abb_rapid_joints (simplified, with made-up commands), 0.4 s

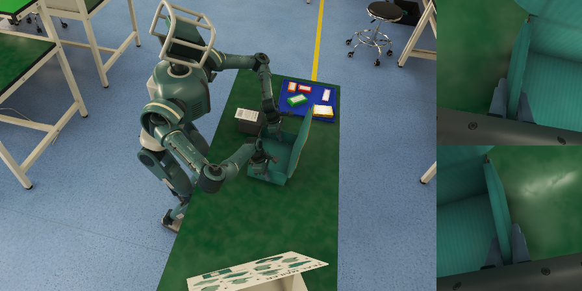R joints 85 32 -105 108 -126 71 -95, 491 -97 32, 44 1 -90, 2 -100 0, 9. L joints 72 44 -89 113 48 -76 74, 491 163 30, 45 1 -90, 2 -100 0, 9. Torso joints 331. Base. Camera 547 -976 1215, -21 62 -76, 93 35 3
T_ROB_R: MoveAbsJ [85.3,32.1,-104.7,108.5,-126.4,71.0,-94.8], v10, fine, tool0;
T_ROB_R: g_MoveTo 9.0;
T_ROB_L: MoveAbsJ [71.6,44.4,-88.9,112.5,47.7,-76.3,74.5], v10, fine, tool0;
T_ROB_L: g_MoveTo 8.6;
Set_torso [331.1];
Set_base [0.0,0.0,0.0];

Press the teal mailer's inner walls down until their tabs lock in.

T_ROB_R: MoveAbsJ [85.1,32.8,-104.8,109.1,-126.8,71.3,-93.9], v20, fine, tool0;
T_ROB_R: g_MoveTo 0.4;
T_ROB_L: MoveAbsJ [71.6,44.3,-88.7,112.8,48.2,-76.2,74.3], v10, fine, tool0;
T_ROB_L: g_MoveTo 0.3;
Set_base [0.0,-0.2,0.0];
